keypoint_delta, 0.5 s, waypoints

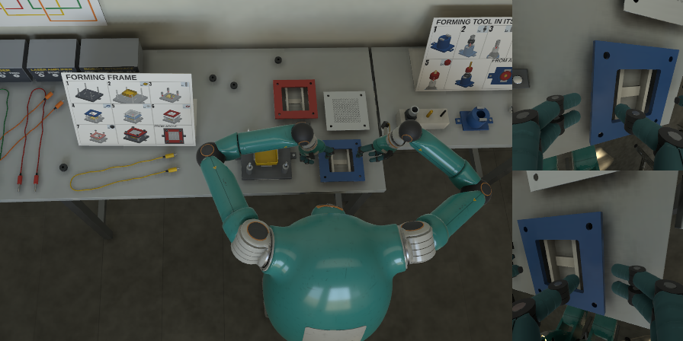R 464 1725 657, -37 93 -2, 93 37 4, 37, tips 0 -30 145, 12 24 146, -12 24 146. L 294 1726 649, 37 93 1, 93 -37 4, 39, tips 0 29 145, 12 -28 147, -12 -28 146. Base. Camera 1784, 4 94 33, 100 -4 0

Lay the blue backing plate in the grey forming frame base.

R491510500495499500504502501t500501501i500504501m500504501 L509511501506497499498501498t500500500i500500500m500500500
